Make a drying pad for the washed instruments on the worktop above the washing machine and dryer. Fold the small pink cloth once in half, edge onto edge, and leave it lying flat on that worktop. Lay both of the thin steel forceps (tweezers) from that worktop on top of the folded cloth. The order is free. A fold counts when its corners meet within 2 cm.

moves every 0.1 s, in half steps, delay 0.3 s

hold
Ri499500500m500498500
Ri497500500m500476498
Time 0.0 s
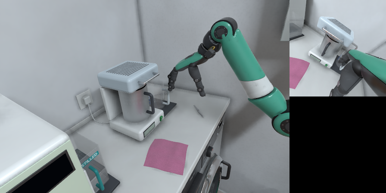C528 R531583414500600500420500560119t521486652i530630654m506630655

Ri494500500m501446482
Ri493500499m502435454
Rm502454449
Rm502481465
hold
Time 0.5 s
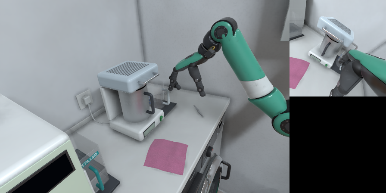C528 R531583414500600500420500560101t521486652i525629653m506586643

Rm500499492
Ri499499500
R499504496t500506501i500494500
R496508491500498500500t500511501i500489500
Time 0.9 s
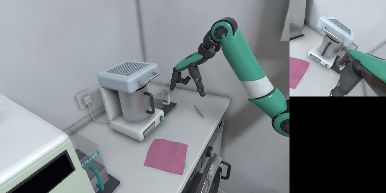C528 R531583414500600500420500560083t521486652i522626654m508554597

R491514482500496500500t500513501i500490500
R488522473500496500500t500513500i500490500
R485528467501494502500t500512500i500489497
R484532463501492502500t500511499i500490494
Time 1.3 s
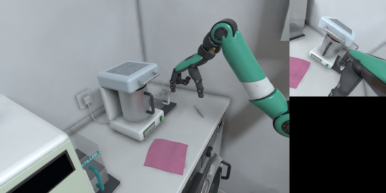C528 R531584412500600500419500559069t522495653i522615655m508554593

R483532461500492500500t500511494i501489486
R483534461500494500500t502512486i503489483
R483534461501494502500t502510483i503491488
R483534461501492502500t501506488i501497495
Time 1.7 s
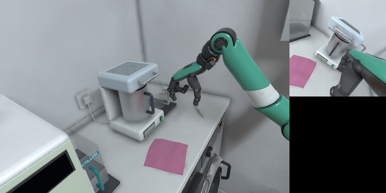C528 R527592404500600500416500554043t522513651i522598647m508554593

R483534461498492501500t500505493i500499499
R483534460498494501500t500502499i500498499m500500499
R483532460501494502500t500504500i501494498m501500497
R483532461501492502500t501502499i500500501m501500500
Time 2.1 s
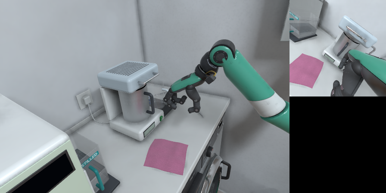C528 R523599396499600501414499550028t524523635i525590635m508554593

R483534461501492502500i500498500m500500499
R483534461499494503500t500500499i499503501m500500501
R483534461498494501500i500502500
R483534461500492500500m500500501
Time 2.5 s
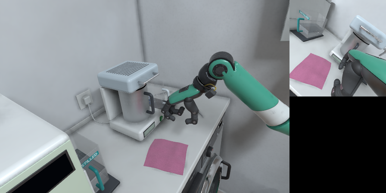C528 R520606387499600501411499546023t524527634i525588635m509554592

R483532460501492502500
R483532460501492502500
R485530465498494501500
R487526471498494501500
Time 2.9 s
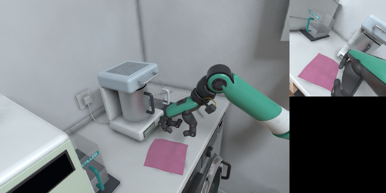C528 R515615377498600501408498540024t524527633i525590635m509554593

R489520476
R494514483501498502500
R496508491501498502500
hold
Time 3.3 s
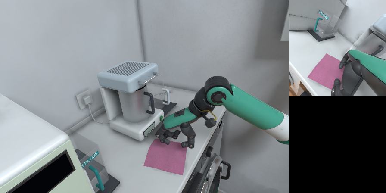C528 R512621371498600501407498536024t524527633i525590635m509554593

hold
R500502500
R499512498
R499524498
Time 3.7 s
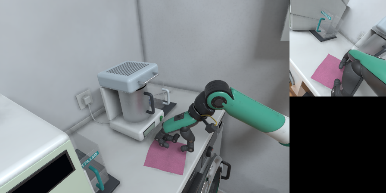C528 R511622369498600501407497536024t524527633i525590635m509554593

R497532497
R497534497
R499526498
R500518500
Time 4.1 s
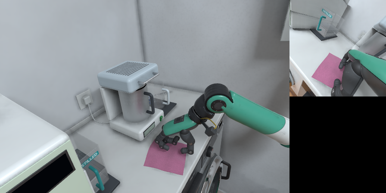C528 R511626369498600501407498536024t524527633i525590635m509554593

R500514500
R500514500
hold
hold
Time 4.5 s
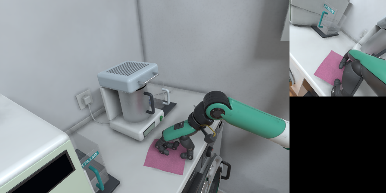C528 R511630369498600501407497536024t524527633i525589635m509554593

R508506505500502500500
R516502509500506500500t501498502
R526502512500518500500i499501502
R535502508500530500500i499501501
R543502501500534500500
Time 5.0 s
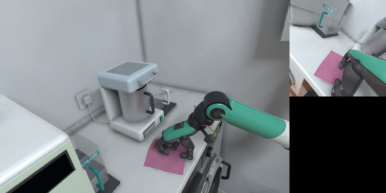C528 R511631369497600501407497536023t524528632i525589634m509554593

R547504493501530497500i500500499
R549504482501518497500
R548504473
R543504473t499499501
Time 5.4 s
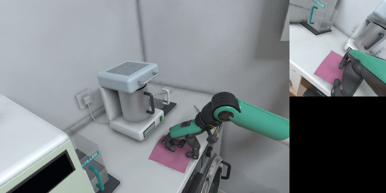C528 R519630370497600501417497556025t525527633i525590636m509554593

R532502477
R518500487t500500499i500500501
hold
hold
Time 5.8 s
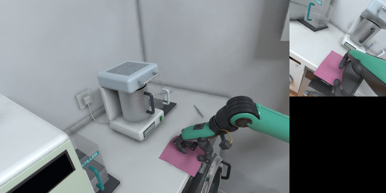C528 R528631366498600502420497560025t524526634i525590634m509554593

R500502500
R500500500i500499500
R501488497497502497500
R504478494497504499500
R518484485507502508500
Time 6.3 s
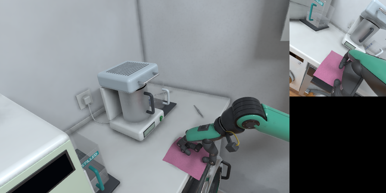C528 R530630364498600502420497560025t524526633i525590635m509554593

R534498477516500520500
R527510481524502529500
R512518491529502536500
R502524499529500538500i500501500
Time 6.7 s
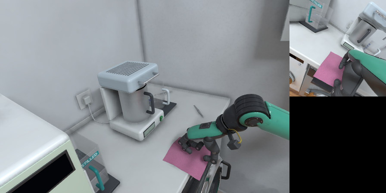C528 R533627362494600505421492561025t524526633i525589635m509554593

R501524502529498538500
R499520498525498531500
R499514498517498523500
R497508499
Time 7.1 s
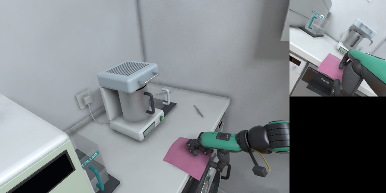C528 R534631361469592525428460557025t524526633i525590635m509554593

R500502500501498504500
R500500500
hold
Rt500503500i500497500
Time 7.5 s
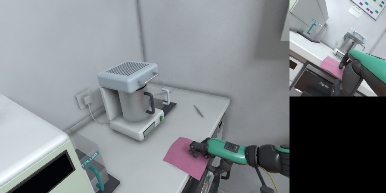C528 R534633361456583534434444551025t524526633i525590635m509554593

R499500503503502503500t500505500i501495500
R497502503505500507500
R495500504504500505500t500503500i501495500
R495496504i500495500
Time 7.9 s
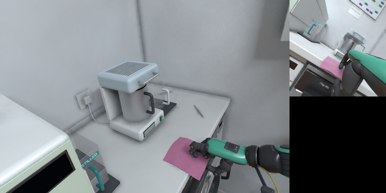C528 R534633361456583534435444551023t524528633i525588635m509554593

R494496502t500502500i500495500
R497496503t499503500i500495500
R497496503t500503500i501495500
R497494503t500503500i501495500
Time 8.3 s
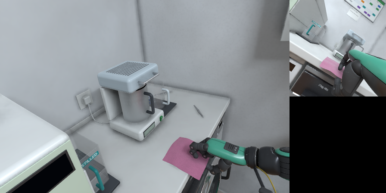C528 R532633362454581536436441550016t525532633i526582635m509554593

R494492502t500503500i501495500
R494490502t500504500i500495500
R497490503t500504500i500495500
R497490503t500504500i500495500
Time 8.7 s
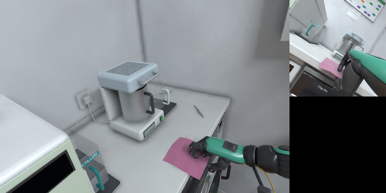C528 R532632363454581536436441550009t524535633i527576635m509554593

R495488504t500504500i501495500
R495488504t500504500i501495500
R496490501t500505500i501495500
R498490501t500505500i500495500
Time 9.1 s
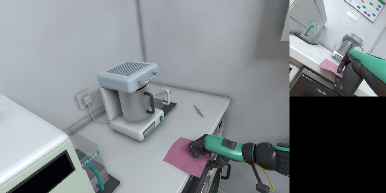C528 R531630364454581536436441550001t524540633i527569635m509554593

Rt500505500i500496499
Rt500505500
Rt500501499i500498499
Rt500503498i501495497m500500499
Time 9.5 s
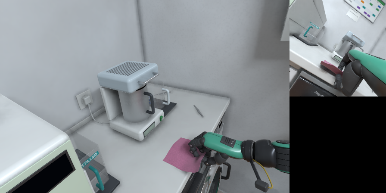C528 R530627364454581536436441549000t524545634i528564636m509554593

R498498501t501506496i502493495m500500496
R495488504495500493500t501508496i502492495
R490476508489500487500m500500496
R489468511485502482500m500500496
R485462512483502478500m500500496
R485460510482502475500m500500496
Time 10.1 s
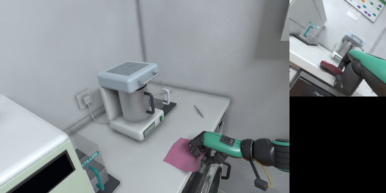C528 R530626365456583534434444551000t524546633i529563635m509554589

R485460510483502477500m500500496
R486468509484500480500m500500496
R490476508488500485500m500500496
R495486504495500491500m500501497
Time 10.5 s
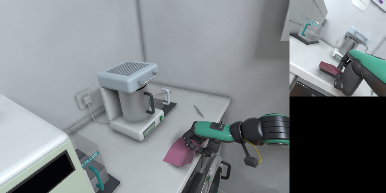C528 R527618367471593523427463558000t524546633i529563635m509554584

R498494501
Rm500501499
hold
R501498502500502500500
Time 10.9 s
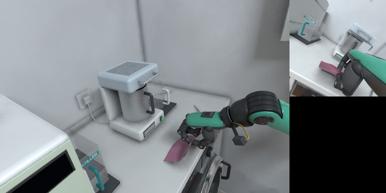C528 R526614368480597516424474560000t524547633i529563635m509555579

R503490514500510500500
R506478528500518500500
R509462546499528498500
R514454561499538498500
R520454569499542498500
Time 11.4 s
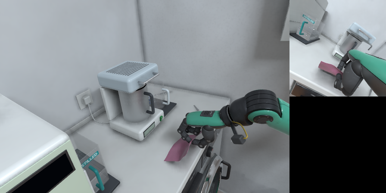C528 R526613369481597517426474563000t524547633i529563635m509556579

R525460572499544498500
R531468576504544499500
R538476578507542497500
R545486579507544497500
